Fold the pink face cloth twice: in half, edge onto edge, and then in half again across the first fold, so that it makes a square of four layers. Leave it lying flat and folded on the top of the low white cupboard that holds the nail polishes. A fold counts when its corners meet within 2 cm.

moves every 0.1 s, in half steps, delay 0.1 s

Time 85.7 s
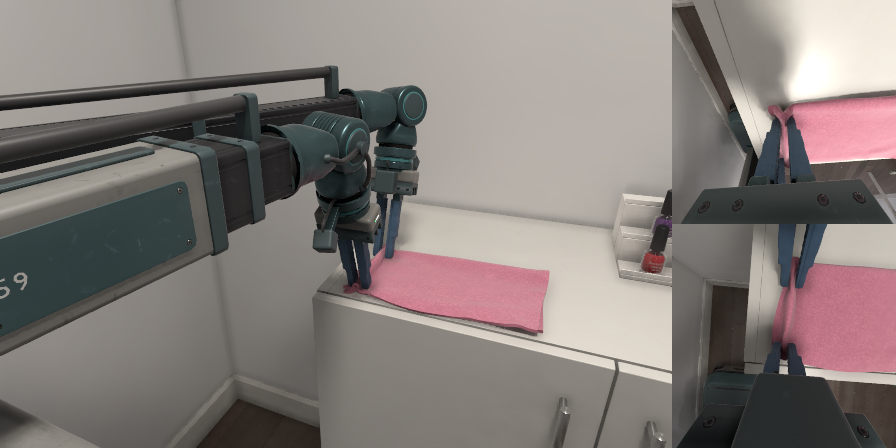C524 R507592402513595527591500458010e483533365 L518592423487595473591500458009e504533427

L500498500500500500495
R500500500500500500500
hold
hold
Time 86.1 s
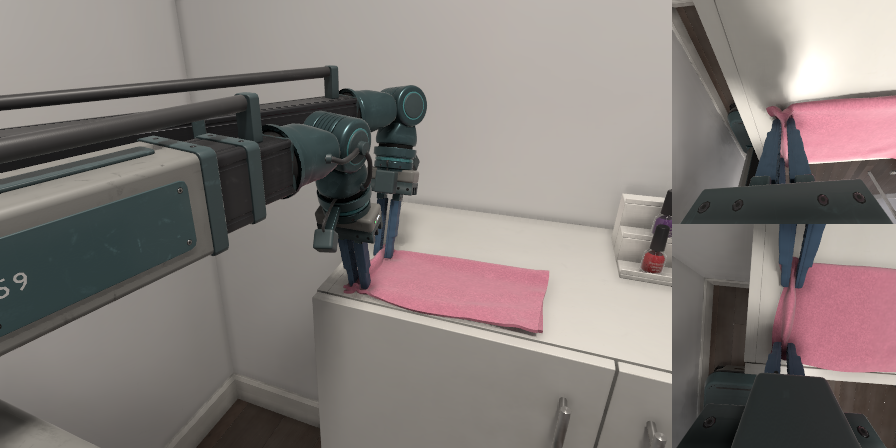C524 R507592402513595527591500458008e484533365 L518592423487595473591500458008e504533427

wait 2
R498498501
R498488501e500490500 L500488500e499490498
R500472500e501474502 L500472500e499474498
R499456498e502460499 L498456501e500460500
R496444497e498456496 L497444499e502456504
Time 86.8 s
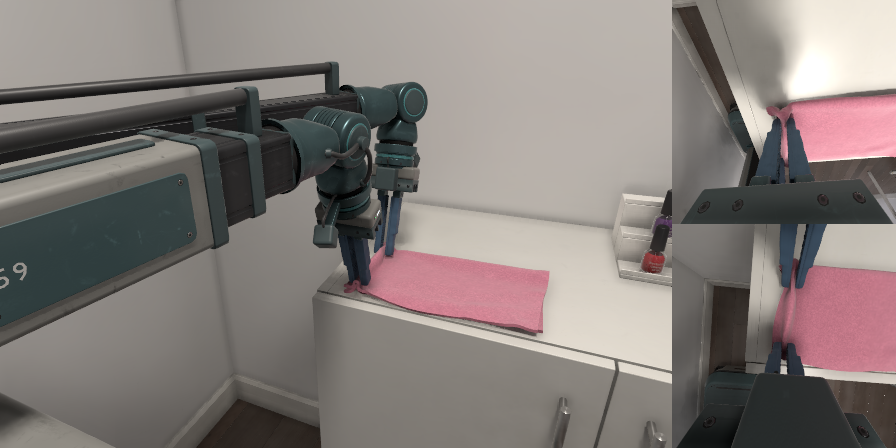C524 R507590402513595527591500458008e484530365 L518590423487595473591500458008e504530427

R496440497e496456493 L497438499e504456507
R497442499e498456496 L497440499e503456505
R497442499e499456498 L497440499e502456504
R497444499e500458500 L497444499e501458502
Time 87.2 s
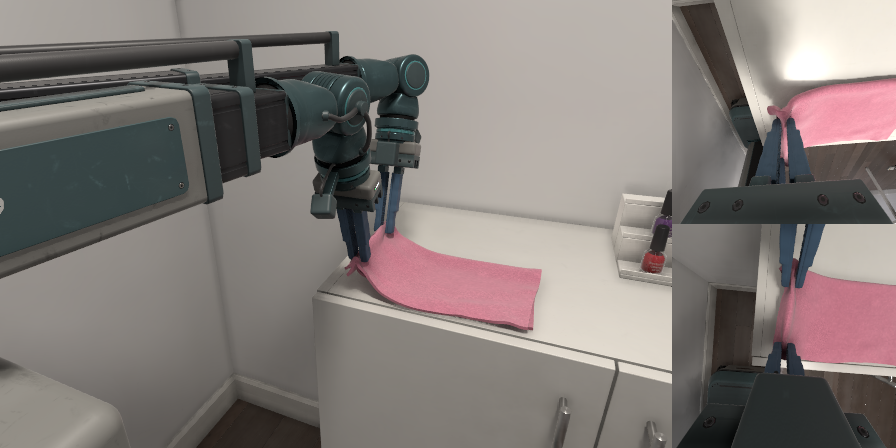C524 R507580402513595528591500458008e483520364 L518580423487595472591500458008e505520427

R499444498e500458500 L497444499e503458501
R499446498e503458501 L499446498e502458499
R497456499e504458507 L500454500e500458496
R497472499 L498470501
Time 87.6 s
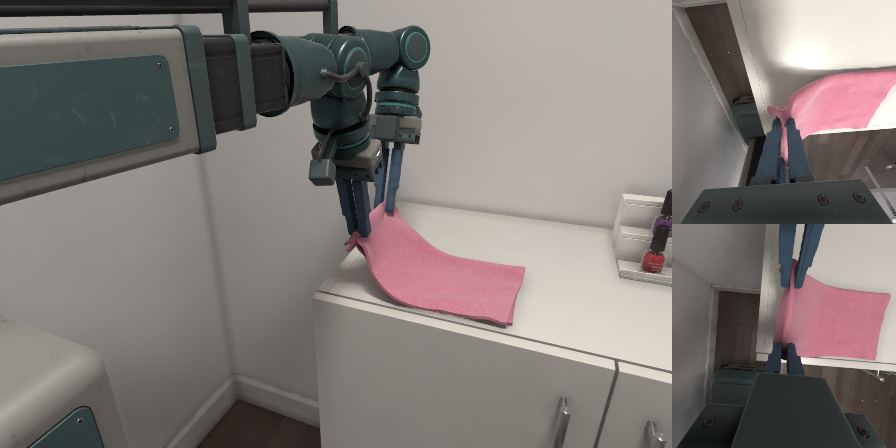C524 R507570402513595528591500458008e483510364 L518570423487595472591500458008e504510427

hold
hold
hold
hold
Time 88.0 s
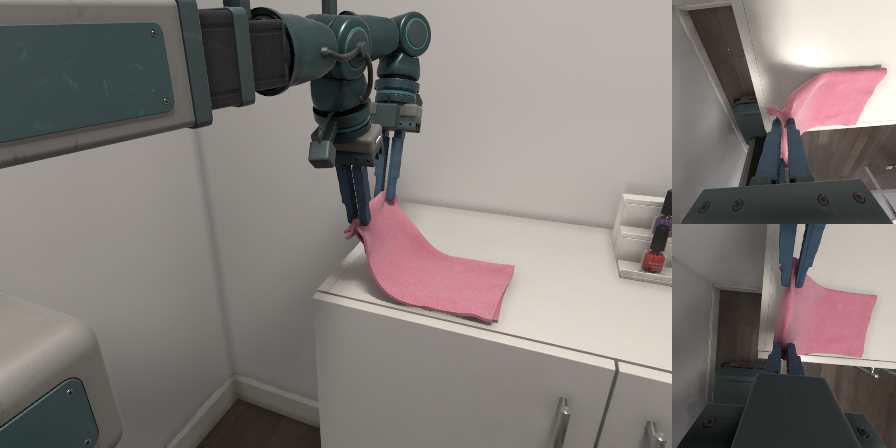C524 R507566402512595527591500458008e483506365 L518566423487595473591500458008e504506427

R497496499
hold
R499496498 L499496498
R503496496 L503496496
R506498495499500503500 L506496495501500497500
R510498493 L512498492500500496500
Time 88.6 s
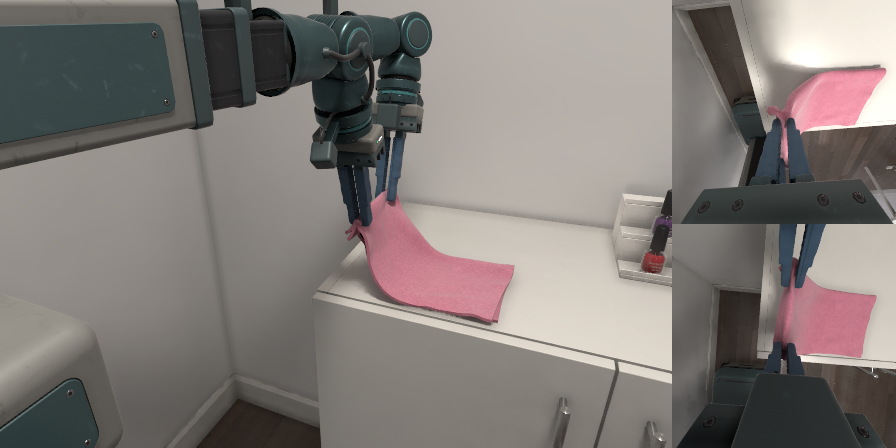C524 R507566402512595527591500458008e484506365 L518567423487595473591500458008e505506426

R515498490500498504500 L515498490502500495500
R519498488499498507500 L520498490501500493500
R521498489499500507500 L523496488500498491500
R525498487499500507500 L527496486500498491500
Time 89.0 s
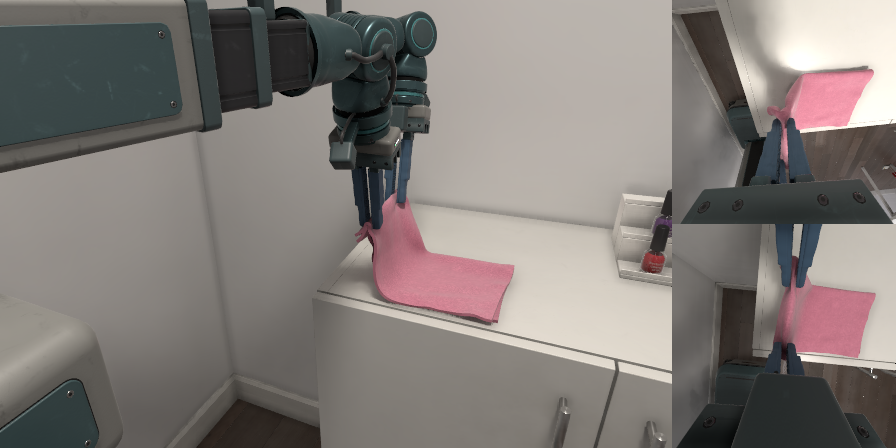C524 R512567400508596527591504458007e489506364 L523567421492596473591496458008e506506425

R526498485499498507500 L529498483502500490500
R529498483499498507500 L530498480502500490500
R530498484499498507500 L528496481499498489500
R530498484499500507500 L530496484499498489500
